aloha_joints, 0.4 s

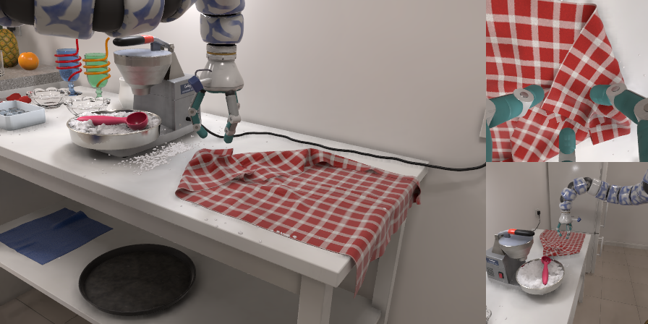R joints 3 4 30 27 65 -37 -49, 594 -357 121, 0 0 -100, 43 90 0, 52, tips 0 -34 146, 29 17 147, -29 17 147. Torso joints 826. Camera -137 -893 406, 78 51 -36, 56 -83 3
[0.052, 0.065, 0.525, 0.478, 1.137, -0.641, -0.860, 0.36, 0.000, -0.034, 0.146, 0.029, 0.017, 0.147, -0.029, 0.017, 0.147, 0.826]

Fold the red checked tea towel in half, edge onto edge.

[-0.027, 0.063, 0.541, 0.452, 1.129, -0.620, -1.158, 0.36, 0.000, -0.034, 0.146, 0.029, 0.017, 0.147, -0.029, 0.017, 0.147, 0.826]
